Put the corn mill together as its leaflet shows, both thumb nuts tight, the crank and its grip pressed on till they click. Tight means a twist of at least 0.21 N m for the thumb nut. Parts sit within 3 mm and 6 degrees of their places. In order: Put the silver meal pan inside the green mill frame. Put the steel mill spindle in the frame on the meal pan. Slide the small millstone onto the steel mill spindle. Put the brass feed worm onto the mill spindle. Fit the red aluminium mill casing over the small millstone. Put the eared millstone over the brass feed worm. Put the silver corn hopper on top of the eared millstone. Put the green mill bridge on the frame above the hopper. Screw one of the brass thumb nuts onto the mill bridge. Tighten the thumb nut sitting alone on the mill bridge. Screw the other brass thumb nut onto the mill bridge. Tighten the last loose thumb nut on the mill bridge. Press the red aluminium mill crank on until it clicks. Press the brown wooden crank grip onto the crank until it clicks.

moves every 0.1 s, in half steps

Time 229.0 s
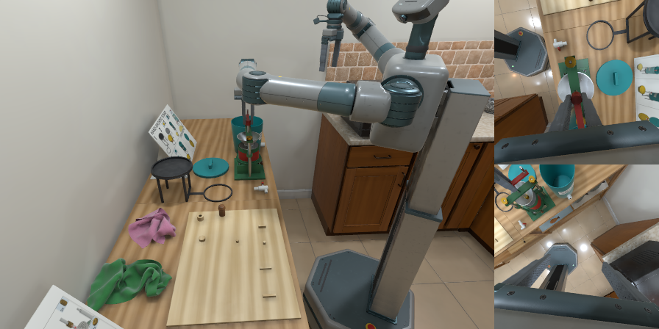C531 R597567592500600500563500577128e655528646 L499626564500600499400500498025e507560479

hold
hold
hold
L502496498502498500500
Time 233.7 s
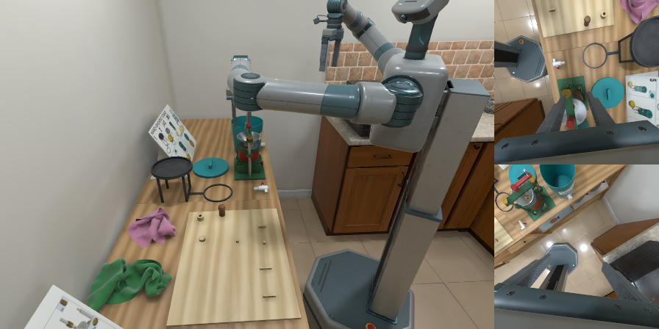C531 R597567591500600500563500577128e655528646 L491619537499600501400499497052e501556452

L462514364
L462526364
L463544368
L464556374
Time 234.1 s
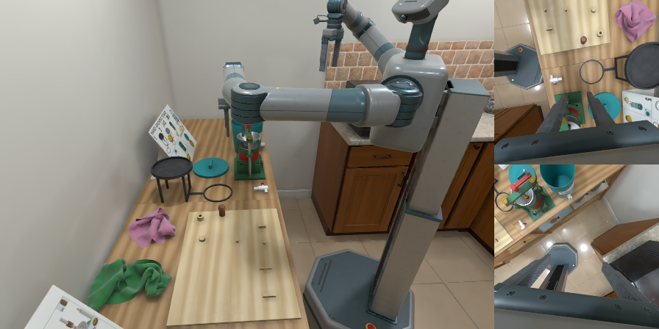C531 R597567591500600500563500577128e655528646 L484623516499600500400499497052e500559432

L469572383
L472584392e514538415
L474592400e517538424
L476596405
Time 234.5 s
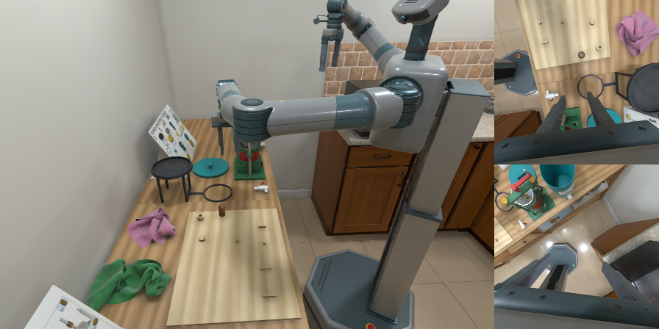C531 R597567591500600500563500577128e655529646 L479636498500600500400500497052e503565416

L475596407
L477600407
L477600407500498500500
L477600409
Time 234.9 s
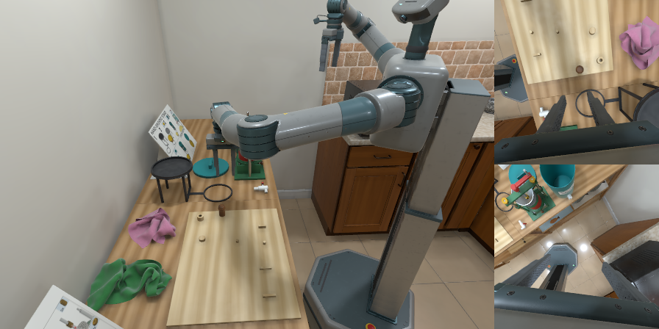C531 R597567591500600500563500577128e655528646 L474652483500600500400500497052e506572405

L478596413
L480590424
L487574445
L492558466
